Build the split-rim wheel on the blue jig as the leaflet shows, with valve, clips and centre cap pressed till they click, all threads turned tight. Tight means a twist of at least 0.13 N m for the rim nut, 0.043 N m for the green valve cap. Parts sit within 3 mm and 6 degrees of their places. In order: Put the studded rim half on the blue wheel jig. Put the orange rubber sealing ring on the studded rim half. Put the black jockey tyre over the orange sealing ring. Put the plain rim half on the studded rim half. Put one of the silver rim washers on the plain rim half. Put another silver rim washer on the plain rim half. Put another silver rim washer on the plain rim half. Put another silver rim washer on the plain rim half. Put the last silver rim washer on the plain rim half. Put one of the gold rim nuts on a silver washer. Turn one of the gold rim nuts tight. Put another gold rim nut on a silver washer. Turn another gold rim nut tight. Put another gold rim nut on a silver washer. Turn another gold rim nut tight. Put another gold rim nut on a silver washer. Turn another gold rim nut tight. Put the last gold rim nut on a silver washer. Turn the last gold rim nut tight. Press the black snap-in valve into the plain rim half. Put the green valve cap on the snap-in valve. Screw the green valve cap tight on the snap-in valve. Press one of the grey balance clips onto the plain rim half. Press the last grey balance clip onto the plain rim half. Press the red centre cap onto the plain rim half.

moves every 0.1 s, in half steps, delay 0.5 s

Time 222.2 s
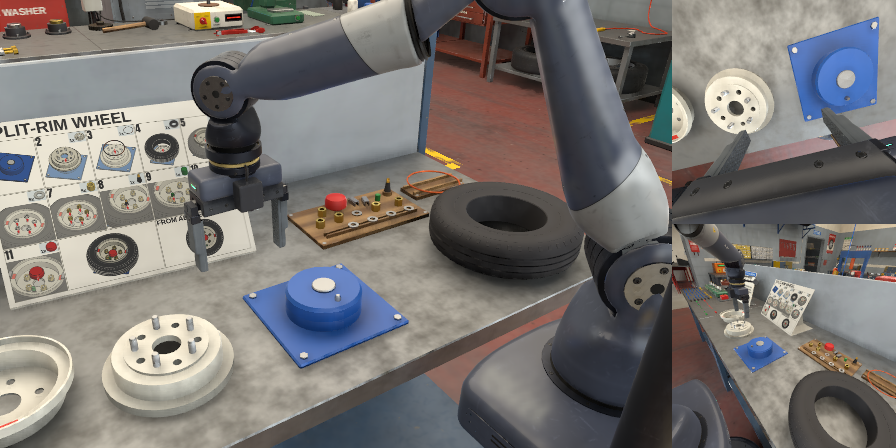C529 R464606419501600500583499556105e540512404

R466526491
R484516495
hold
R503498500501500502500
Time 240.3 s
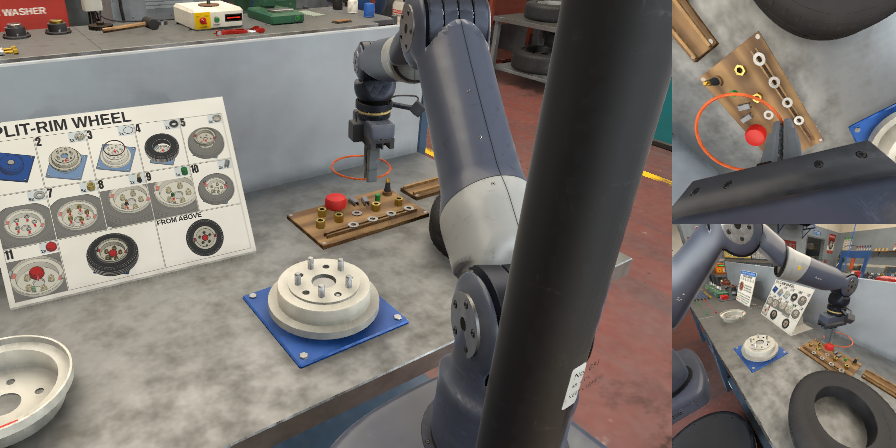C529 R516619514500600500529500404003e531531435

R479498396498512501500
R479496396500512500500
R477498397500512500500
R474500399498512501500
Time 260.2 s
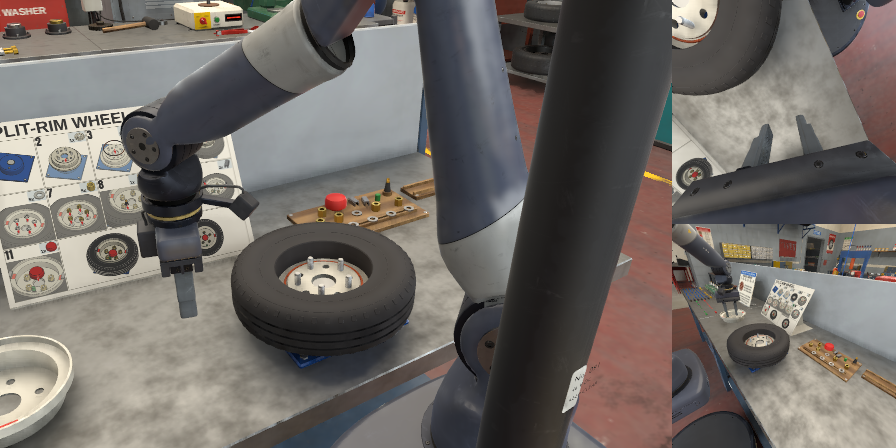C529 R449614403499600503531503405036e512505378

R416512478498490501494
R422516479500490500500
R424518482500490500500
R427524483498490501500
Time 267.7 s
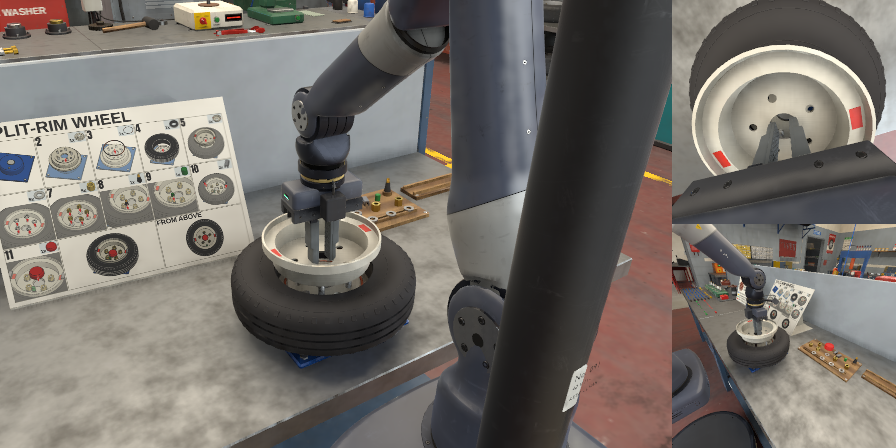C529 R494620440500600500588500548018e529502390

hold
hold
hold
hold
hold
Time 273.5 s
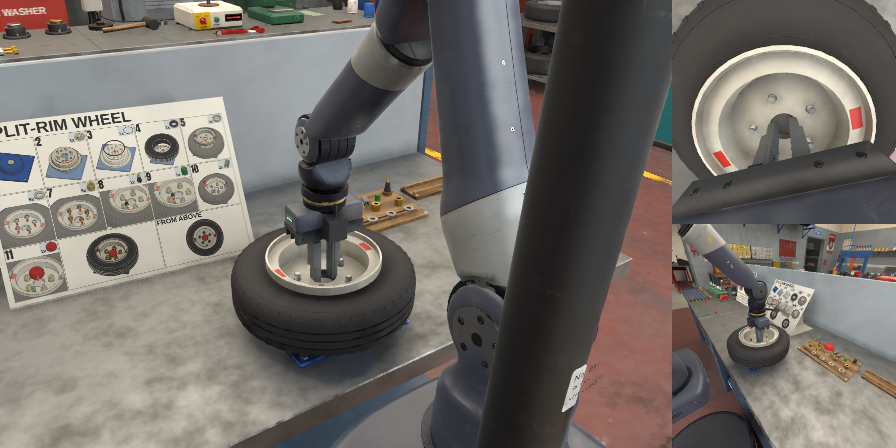C529 R494629442500600500587500549018e525505397

R502498499500500500491
hold
hold
hold
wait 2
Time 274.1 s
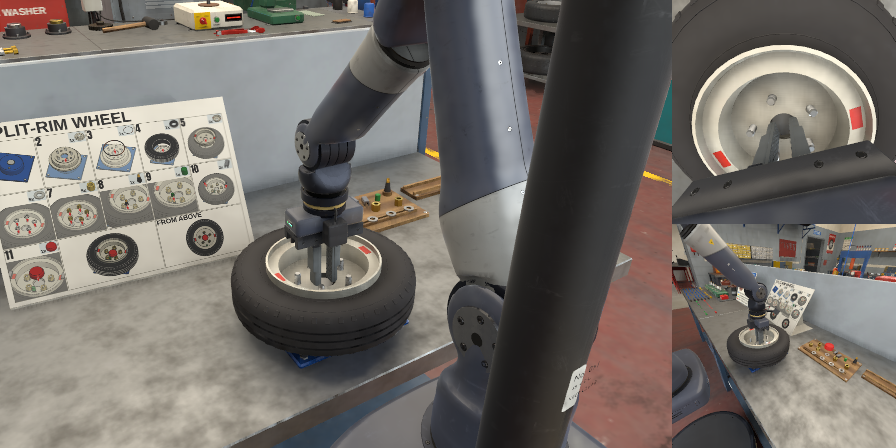C529 R494630442500600500587500549017e524506397

hold
hold
R500502500
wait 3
R500482500
R501462502
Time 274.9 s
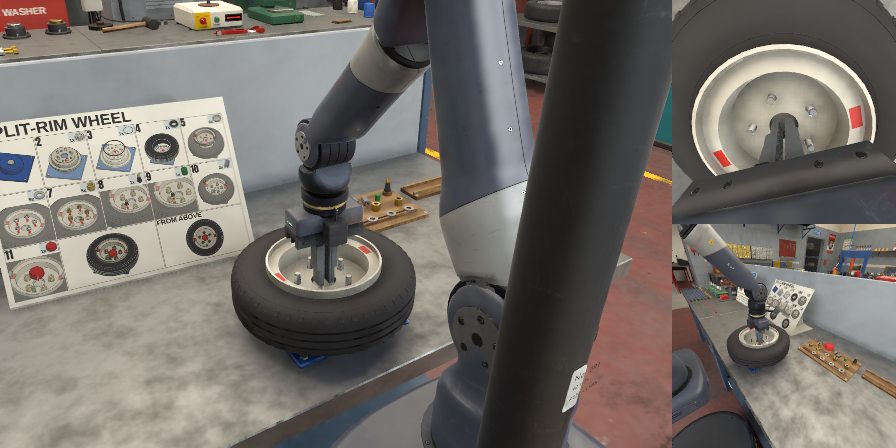C529 R494630441500600500587500549007e524506397

R501446502
R502442499
R502450499
R503466500
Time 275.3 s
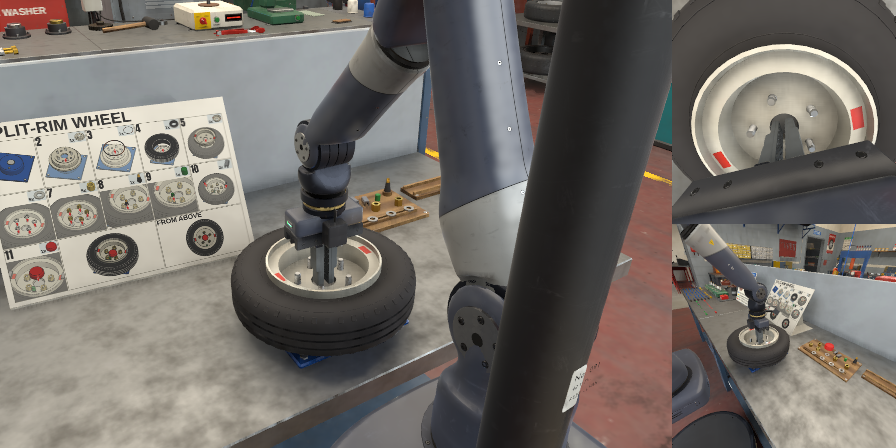C529 R494630441500600500587500549007e524506398

R503484500
hold
hold
hold
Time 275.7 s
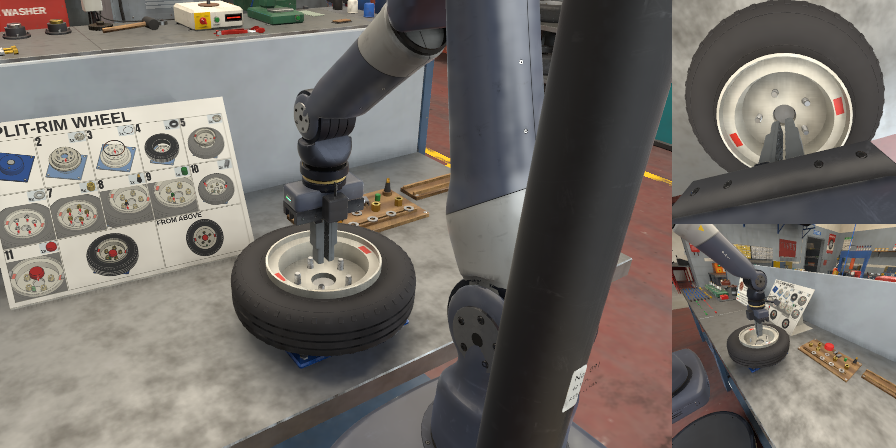C529 R494618442500600500587500549007e530502390

B500493500
B500482500
B499469500
B499457500
B499448500
B499442500
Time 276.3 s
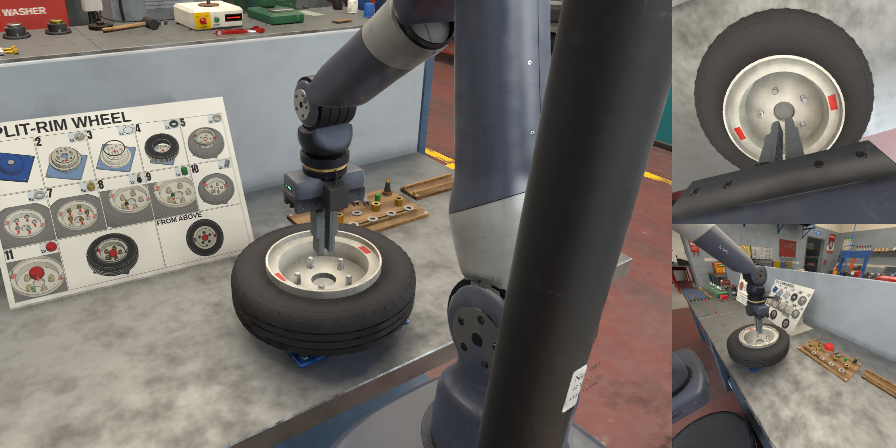C529 R494616442500600500587500549007e530502389

B498438500
B498437500
B498439500
B499444500
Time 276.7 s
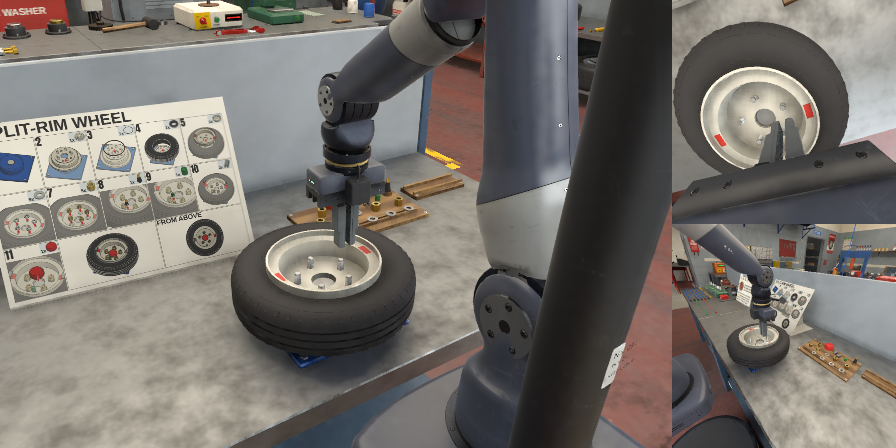C529 R504616448500600500587500549007e541502395

B499450500
B499461499
B499472499
B500485500
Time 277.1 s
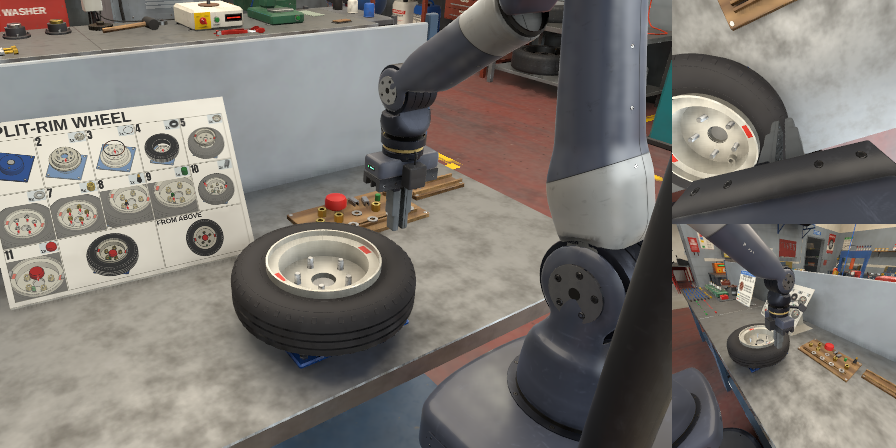C529 R527616463500600500587500549007e563502410

hold
hold
hold
hold
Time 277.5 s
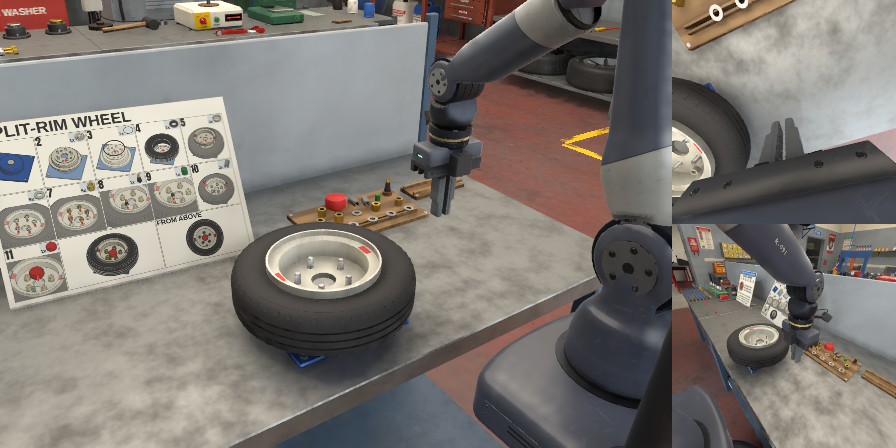C529 R546616475500600500587500549007e581502421

hold
R480504517500500500504
R458512534500500500509
R438520547
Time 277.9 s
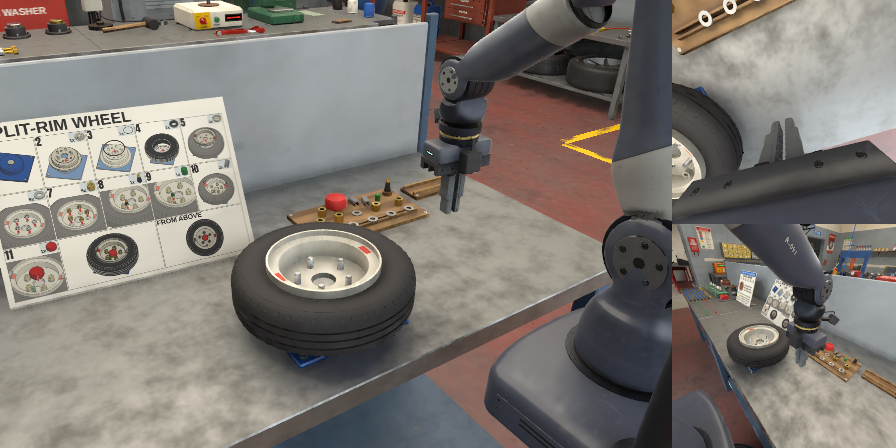C529 R548616476500600500587500549007e584502423

R427522555500500500505
R419524561
R420524563500500500505
R423524563
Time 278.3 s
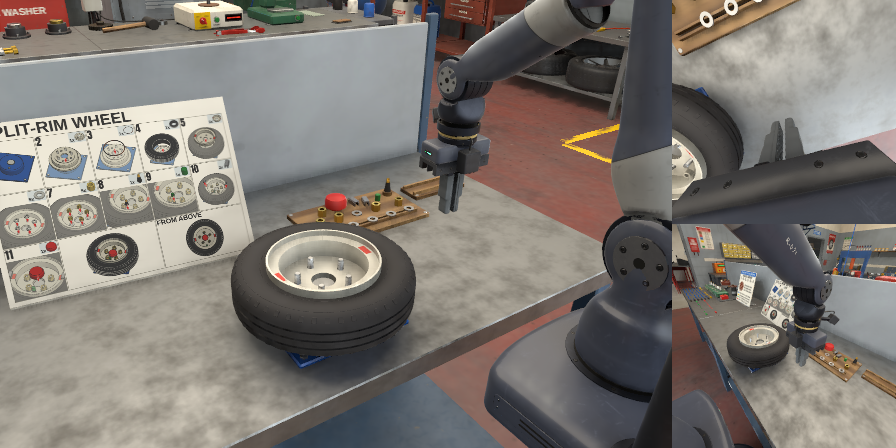C529 R547616478500600500587500549007e583502425

R426524561501500502503
R435530554
R447538545
R467542530
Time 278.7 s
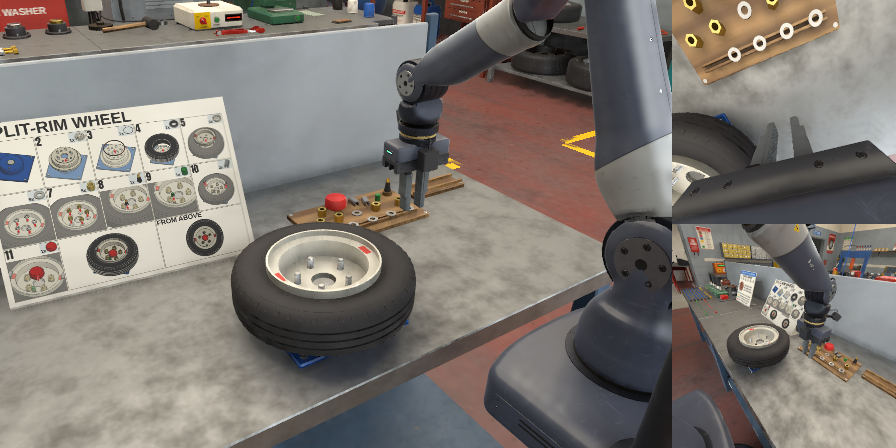C529 R531621490501600500587499549021e572510437

R485536514
R496520505
R501504502501500502504
hold
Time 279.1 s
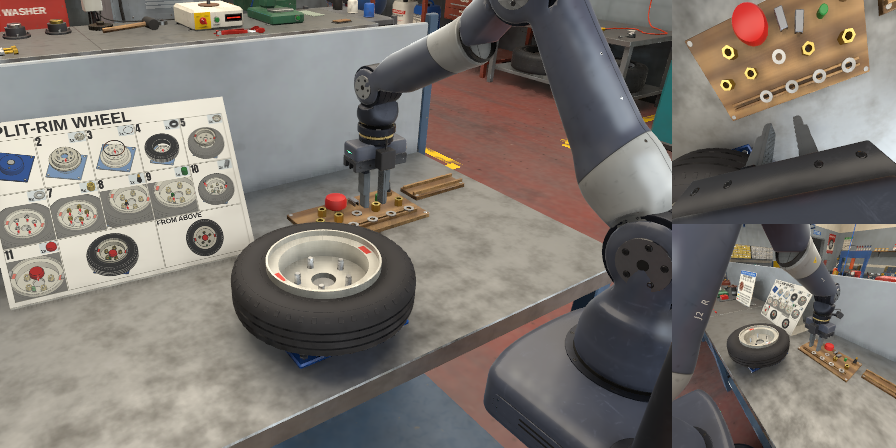C529 R515627503501600500587499549029e560522449

hold
R502498499500500500497
hold
hold
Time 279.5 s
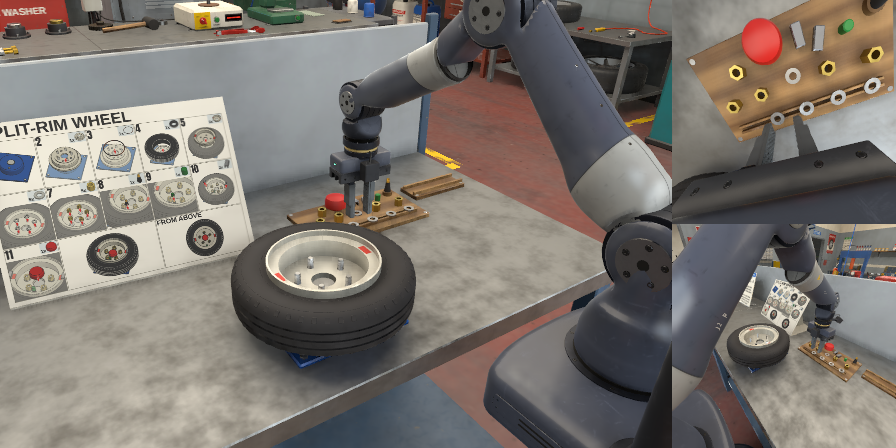C529 R510635508501600500587500549029e555528454

hold
hold
hold
R503498498
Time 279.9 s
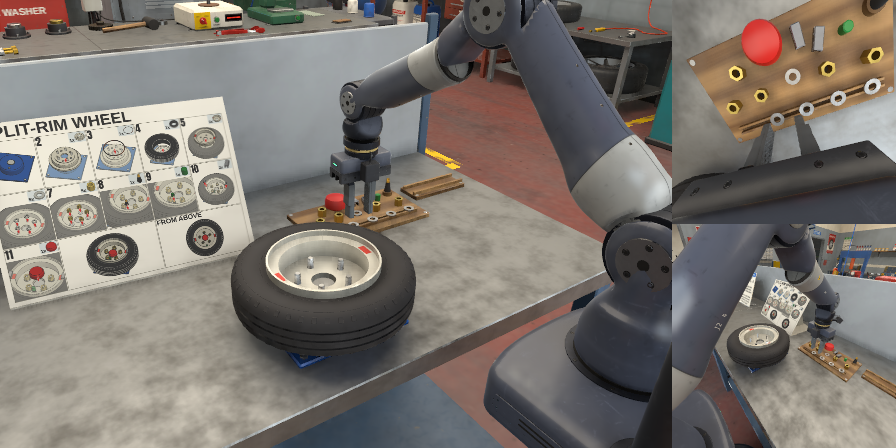C529 R510634508500600500587500549030e555528454

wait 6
R492514499
R483528498
R488532497
R496524498
R500512497
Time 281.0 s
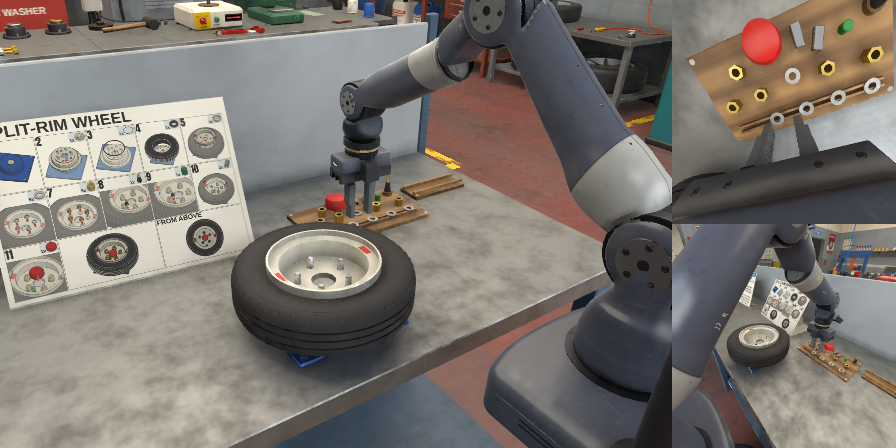C529 R510634507500600500587500549030e555528454

hold
R502502499500500500470
hold
hold
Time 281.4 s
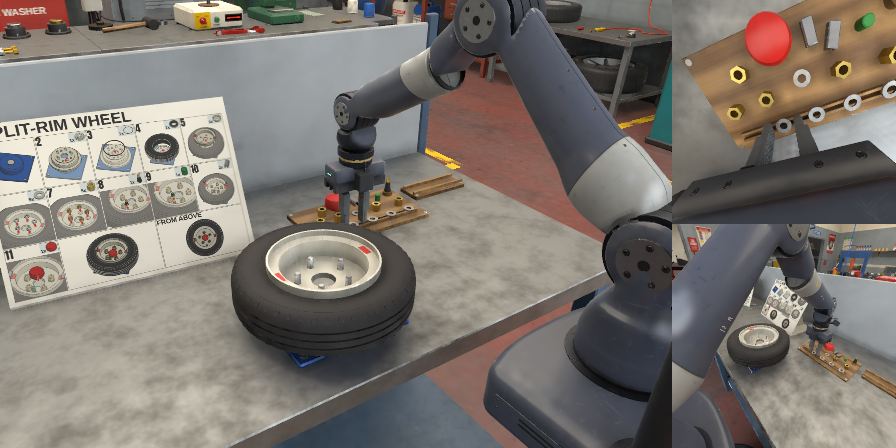C529 R508640507501600500587500549030e553531455

hold
hold
hold
hold
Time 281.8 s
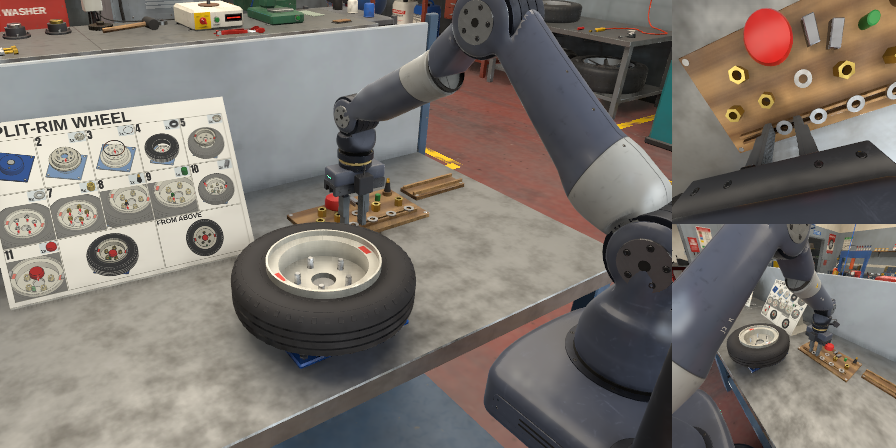C529 R507641507500600500587500549025e552532455

hold
R502476496
R501450492
R496426481
R489418463
R484426442
R478440424
R474454412
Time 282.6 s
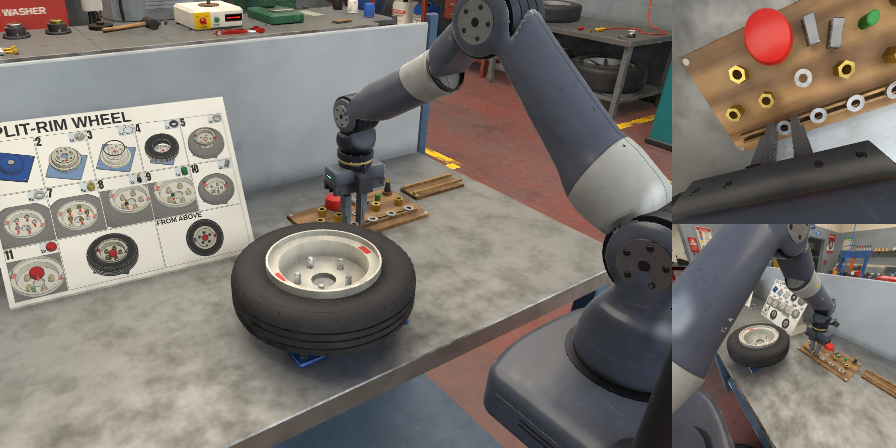C529 R507639507501600500587500549021e553531455

R472464406
R472478406
R472488406
R474496406
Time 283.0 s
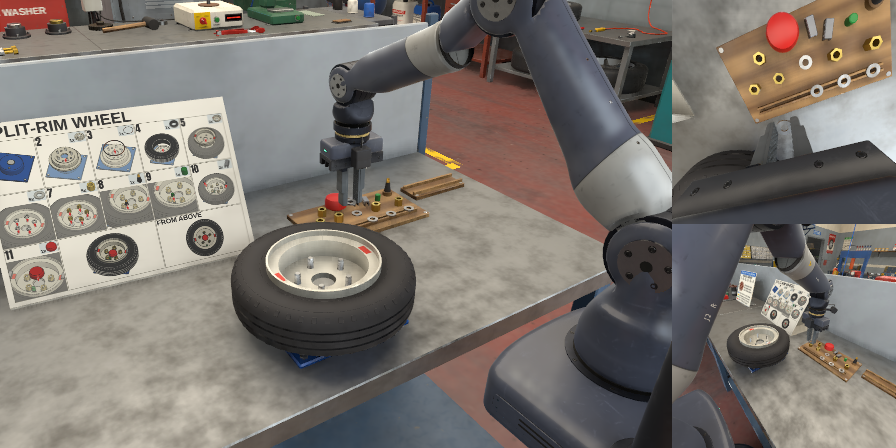C529 R505623499500600500587500549021e556522446

R476500408
R477504417
R480508427
R486514448
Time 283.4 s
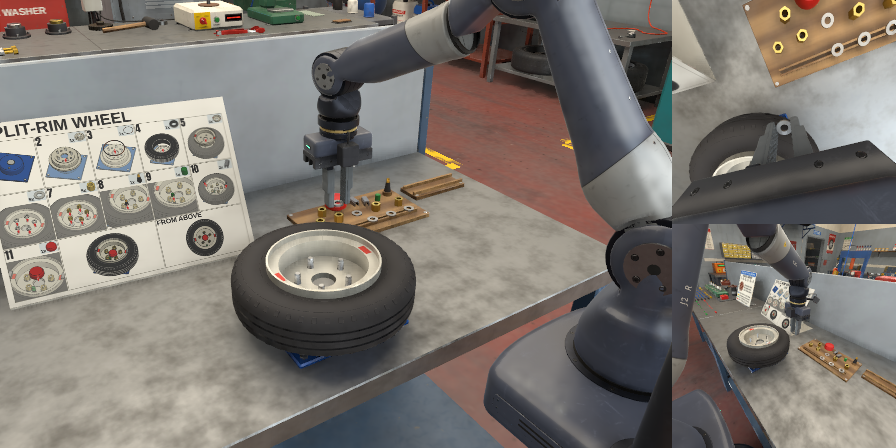C529 R498616480501600500587499549021e557515434

R492516466
R496512485
hold
hold
